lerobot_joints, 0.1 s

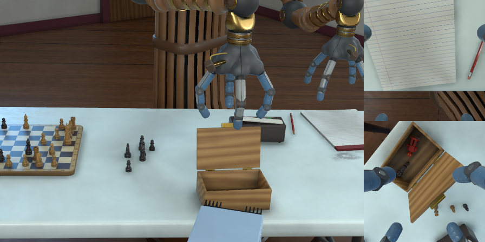R joints 81 62 -75 80 59 -98 -141, 596 -718 225, 1 -1 -100, -70 71 -1, 118, tips 0 -69 179, 68 0 179, 0 68 179, -68 0 179. L joints -34 23 -2 92 1 -115 125, 578 -105 128, 0 0 -100, 0 -100 0, 195, tips 0 110 179, 110 0 179, 0 -110 179, -110 0 179. Torso joints 436. Camera 1402 -1881 811, -59 70 -40, 75 65 4
{"right_j1.pos": 80.6, "right_j2.pos": 61.7, "right_j3.pos": -74.6, "right_j4.pos": 80.2, "right_j5.pos": 58.6, "right_j6.pos": -97.7, "right_j7.pos": -141.5, "right_grip.pos": 60, "right_thumb_x.pos": 0.0, "right_thumb_y.pos": -69.1, "right_thumb_z.pos": 178.8, "right_index_x.pos": 68.5, "right_index_y.pos": 0.5, "right_index_z.pos": 179.1, "right_middle_x.pos": -0.1, "right_middle_y.pos": 68.3, "right_middle_z.pos": 179.1, "right_ring_x.pos": -68.1, "right_ring_y.pos": 0.3, "right_ring_z.pos": 178.7, "left_j1.pos": -33.5, "left_j2.pos": 22.6, "left_j3.pos": -1.6, "left_j4.pos": 92.4, "left_j5.pos": 0.7, "left_j6.pos": -115.0, "left_j7.pos": 125.3, "left_grip.pos": 100, "left_thumb_x.pos": 0.0, "left_thumb_y.pos": 109.8, "left_thumb_z.pos": 178.8, "left_index_x.pos": 109.9, "left_index_y.pos": 0.0, "left_index_z.pos": 178.8, "left_middle_x.pos": 0.0, "left_middle_y.pos": -109.9, "left_middle_z.pos": 178.8, "left_ring_x.pos": -109.8, "left_ring_y.pos": 0.0, "left_ring_z.pos": 178.8, "t1.pos": 435.6}

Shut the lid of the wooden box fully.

{"right_j1.pos": 82.5, "right_j2.pos": 61.1, "right_j3.pos": -75.8, "right_j4.pos": 83.3, "right_j5.pos": 59.3, "right_j6.pos": -99.0, "right_j7.pos": -144.6, "right_grip.pos": 77, "right_thumb_x.pos": 0.0, "right_thumb_y.pos": -87.1, "right_thumb_z.pos": 178.8, "right_index_x.pos": 86.5, "right_index_y.pos": 0.5, "right_index_z.pos": 179.1, "right_middle_x.pos": -0.1, "right_middle_y.pos": 86.3, "right_middle_z.pos": 179.1, "right_ring_x.pos": -87.1, "right_ring_y.pos": 0.3, "right_ring_z.pos": 178.7, "left_j1.pos": -33.5, "left_j2.pos": 22.6, "left_j3.pos": -1.6, "left_j4.pos": 92.3, "left_j5.pos": 0.7, "left_j6.pos": -114.9, "left_j7.pos": 125.2, "left_grip.pos": 100, "left_thumb_x.pos": 0.0, "left_thumb_y.pos": 109.8, "left_thumb_z.pos": 178.8, "left_index_x.pos": 109.9, "left_index_y.pos": 0.0, "left_index_z.pos": 178.8, "left_middle_x.pos": 0.0, "left_middle_y.pos": -109.9, "left_middle_z.pos": 178.8, "left_ring_x.pos": -109.8, "left_ring_y.pos": 0.0, "left_ring_z.pos": 178.8, "t1.pos": 435.7}
